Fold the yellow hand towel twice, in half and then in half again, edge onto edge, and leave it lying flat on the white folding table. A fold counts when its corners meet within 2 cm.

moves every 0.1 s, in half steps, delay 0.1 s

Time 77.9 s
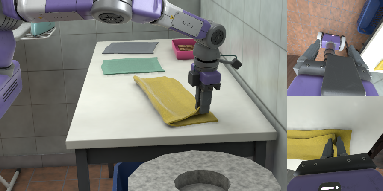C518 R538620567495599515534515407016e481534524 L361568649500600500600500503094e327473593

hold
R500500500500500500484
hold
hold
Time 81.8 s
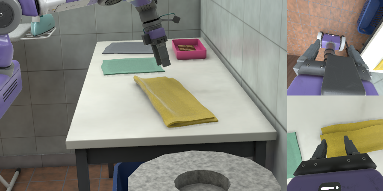C518 R513608658525596493527486405056e471534597 L361568649500600500600500503094e327473593

R491528529
R498518515
hold
hold
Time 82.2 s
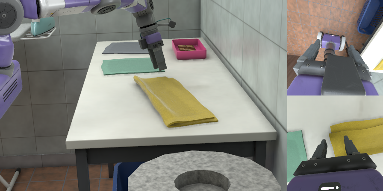C518 R511613664526596493527485405056e467539602 L361568649500600500600500503094e327473593

hold
R500514498
R499528496
R501532496
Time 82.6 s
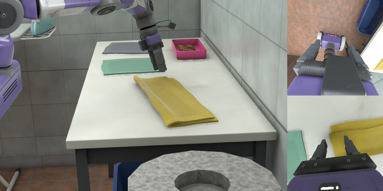C518 R511616664526596493527486405056e467540601 L361568649500600500600500503094e327473593

R501528498
R500524498
R500516498
R503508495
